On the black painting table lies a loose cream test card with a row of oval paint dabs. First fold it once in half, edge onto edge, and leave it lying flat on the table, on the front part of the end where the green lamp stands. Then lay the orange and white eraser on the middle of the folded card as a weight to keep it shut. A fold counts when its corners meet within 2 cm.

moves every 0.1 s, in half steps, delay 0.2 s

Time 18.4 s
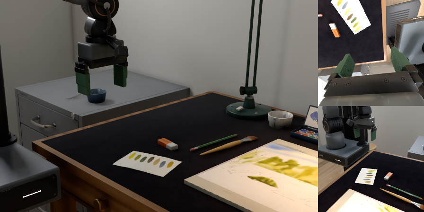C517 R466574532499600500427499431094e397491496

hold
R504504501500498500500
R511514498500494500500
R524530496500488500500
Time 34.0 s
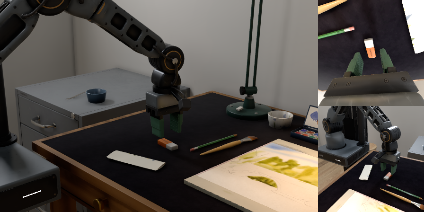C517 R504609552501600500420500440046e439515518

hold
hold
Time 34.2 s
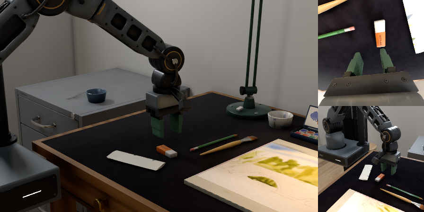C517 R504609552501600500420500441046e439515518

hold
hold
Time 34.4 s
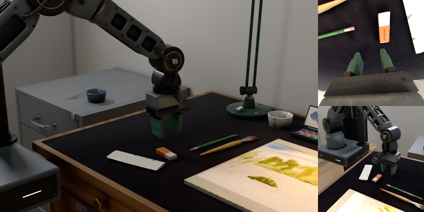C517 R504609552501600500420500441046e439515518

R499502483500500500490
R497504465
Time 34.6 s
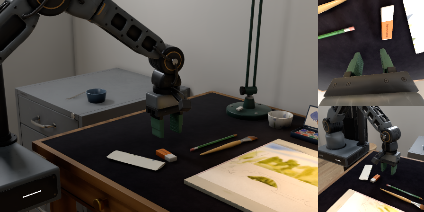C517 R504609552501600500420500441046e439515518

R498506441502502501500
R498508427500504500500
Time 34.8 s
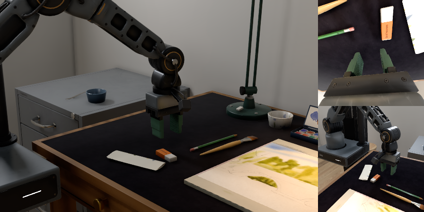C517 R503610550500600500420500441046e439514516

R497506436
R497504460
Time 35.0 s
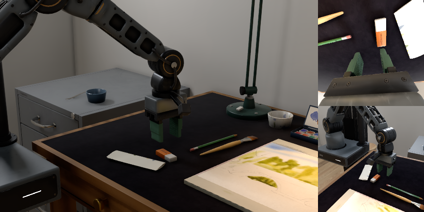C517 R503610543500600501419500442038e439512513

R499502480
R501500491
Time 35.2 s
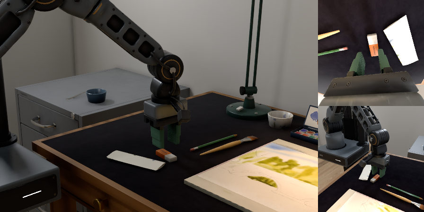C517 R503611536500600500418501442036e438511511

R499500497
hold
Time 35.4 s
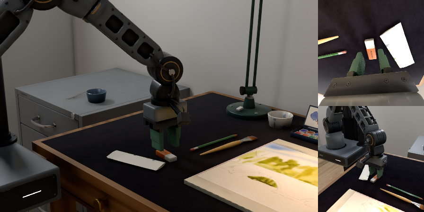C517 R503611535500600500419500442036e438511510

hold
hold
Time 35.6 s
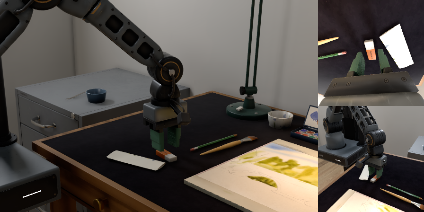C517 R503611535500600500419500442036e438511510

R500506500
R500514500500502500500
R500520500
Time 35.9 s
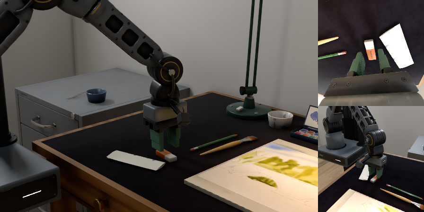C517 R503612535500600500419500442036e439511510

R497522501
R499520502
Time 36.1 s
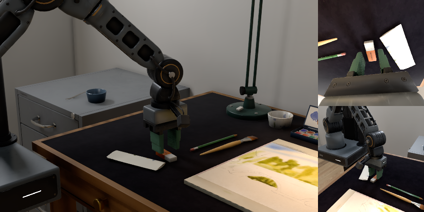C517 R503614535500600500418500443036e440512511

R500514500
R500508500
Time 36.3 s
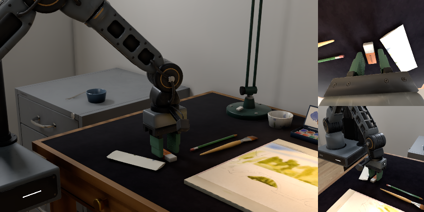C517 R502616535500600500418500443036e440513511

hold
R500500500
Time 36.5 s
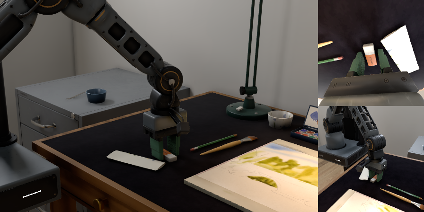C517 R503617535500600500418500443036e441514511

R500498500500500500493
hold
R500500500
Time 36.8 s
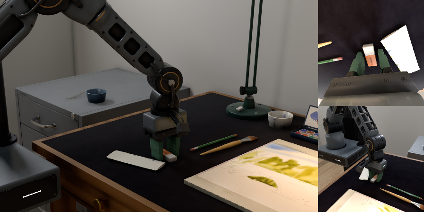C517 R503617535500600500418500443036e441514511

R501500498500500500493
hold
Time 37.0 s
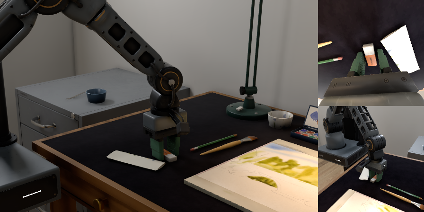C517 R503617535500600500418500443029e441514511

R498500499500500500493
hold
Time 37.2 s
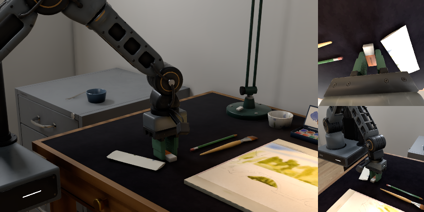C517 R503617535500600500418500443023e441514511

hold
hold
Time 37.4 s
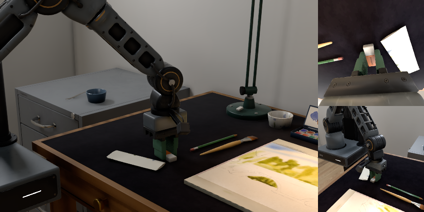C517 R502617535500600500418500443021e441514511

R500500500500500500493
R500500500500500500504
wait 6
R500490500
R498476499500498500500
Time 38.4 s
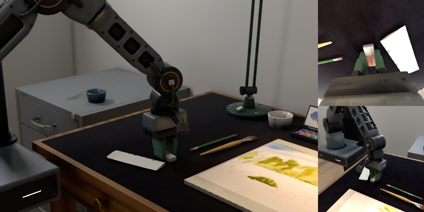C517 R502617535500600500418500443021e441514511

R489456495500492500500
R477446492500486500500
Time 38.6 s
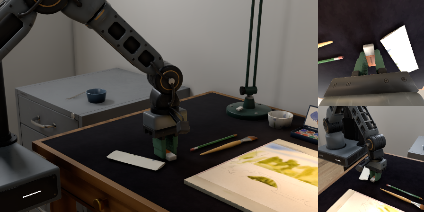C517 R502615535500600500418500442021e440512511

R452460483500470500500
R433482475499456502500
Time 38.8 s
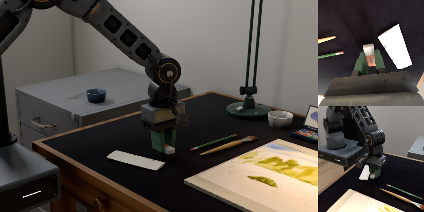C517 R500609534501600500422501438021e436509509

R433502475499458502500
R445516481499466502500
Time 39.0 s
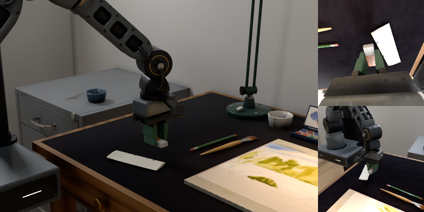C517 R492606531501600500433500426021e430504507

R469524489500480500500
R491522496
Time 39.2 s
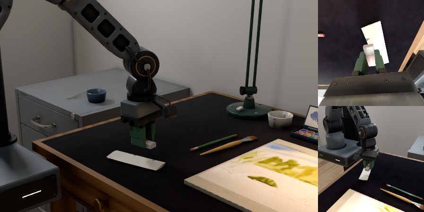C517 R486608529500600500444500417021e427502506

R500514500
R500506500
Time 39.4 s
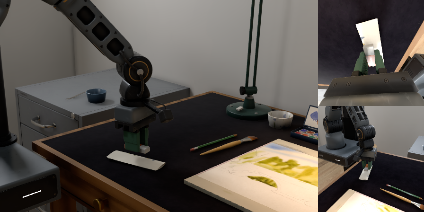C517 R485611528500600500446500416021e427502506

R500502500
hold
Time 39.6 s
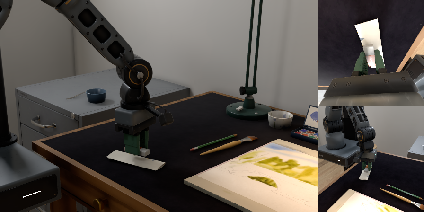C517 R485611528500600500446500416021e428502506

hold
hold
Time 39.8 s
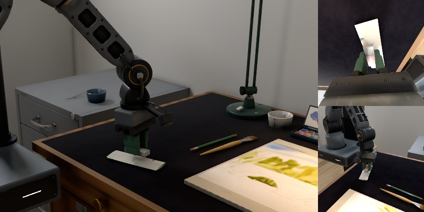C517 R485612529500600500446500416021e428503506

R500508500
R500518500
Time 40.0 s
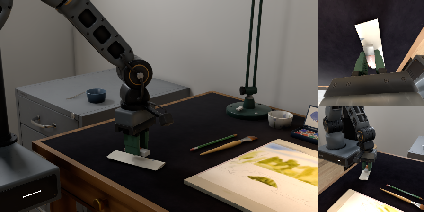C517 R485612529500600500446500416021e428503506

R500520500
R500516500500500500516
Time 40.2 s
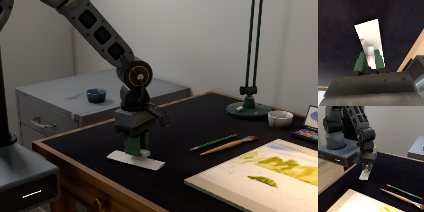C517 R485614529500600500446500416021e429503507

hold
R500502500
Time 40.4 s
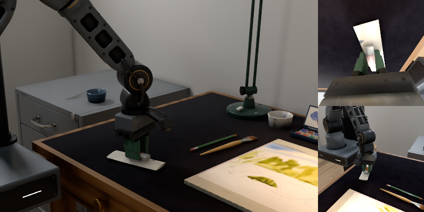C517 R485615529500600500446500416021e430504507

hold
hold
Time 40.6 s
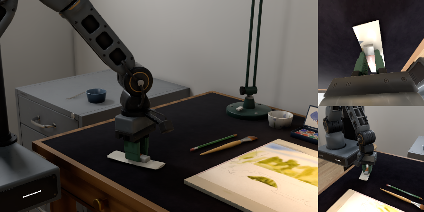C517 R485616529500600500446500416021e430504507

hold
hold
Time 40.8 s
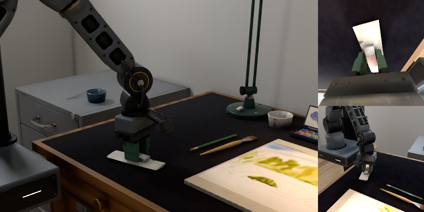C517 R485616529500600500446500416037e430504507

hold
R500492500
R500482500
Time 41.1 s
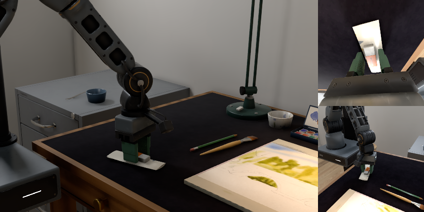C517 R485616529500600500446500416037e430504507

R500470500
R498460499500500500540
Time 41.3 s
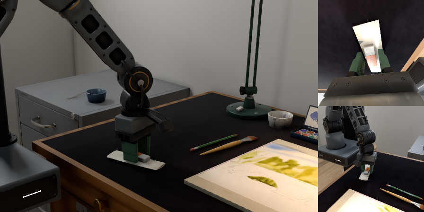C517 R485615529500600500446500416037e429504507

R487444494500500500540
R476434489500500500540
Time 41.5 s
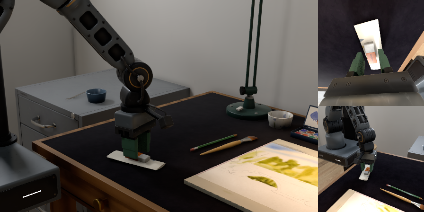C517 R485611529500600500446500416037e427502506

R468430486500500500540
R469438489499500502540
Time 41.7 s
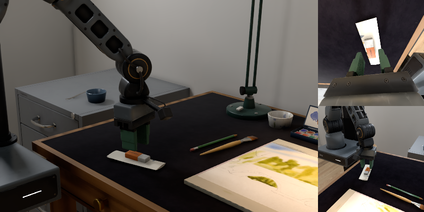C517 R483604528500600500446500416047e421498504

R477456492499500502534
R487476494
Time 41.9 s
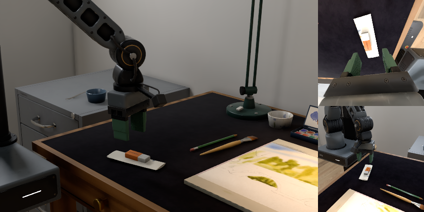C517 R480596526501600500446500416065e414495501

R495488497
R498494499
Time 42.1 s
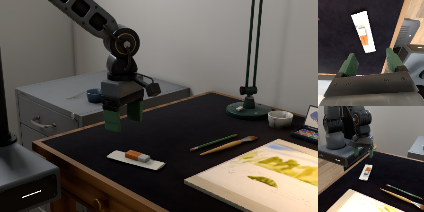C517 R477592526500600500446500416083e412494500

hold
hold
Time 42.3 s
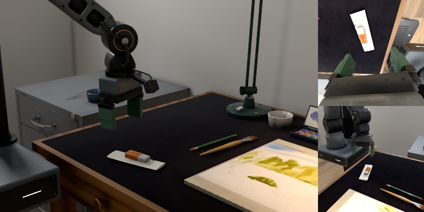C517 R477591525500600500446500416094e411494500

hold
hold
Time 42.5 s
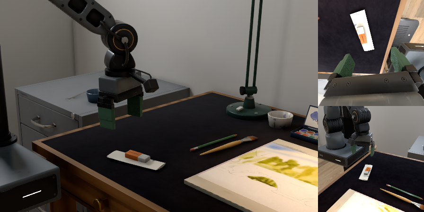C517 R477591525500600500446500416094e411494500

hold
hold
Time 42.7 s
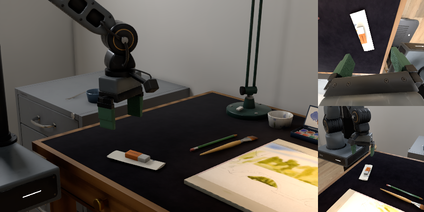C517 R477591525500600500446500416094e411494500

hold
hold
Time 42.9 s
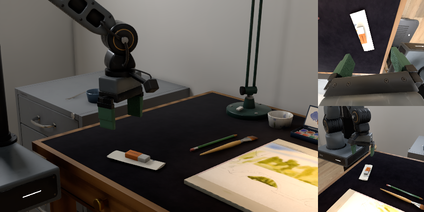C517 R477591525500600500446500416094e411494500

hold
hold
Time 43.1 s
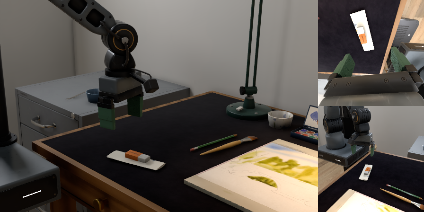C517 R477591525500600500446500416094e411494500

done
